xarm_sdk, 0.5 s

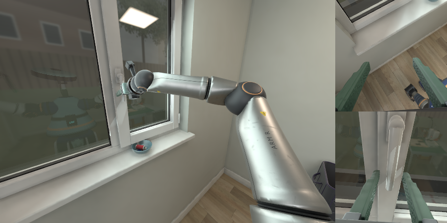R 665 -245 354, 96 0 -28, 0 -100 0, 42. L 366 242 359, 49 -32 -81, -49 -87 5, 80. Camera 112 -60 421, 74 -62 -27, -64 -77 0
right.set_servo_cartesian([664.9, -244.6, 354.4, -179.7, -74.0, -0.3])
right.set_gripper_position(449)
left.set_servo_cartesian([366.1, 242.5, 358.8, 176.7, -35.9, -27.4])
left.set_gripper_position(850)

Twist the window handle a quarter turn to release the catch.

right.set_servo_cartesian([688.9, -244.9, 343.2, -179.6, -74.2, -0.4])
right.set_gripper_position(446)
left.set_servo_cartesian([366.1, 242.6, 358.6, 176.7, -35.9, -27.4])
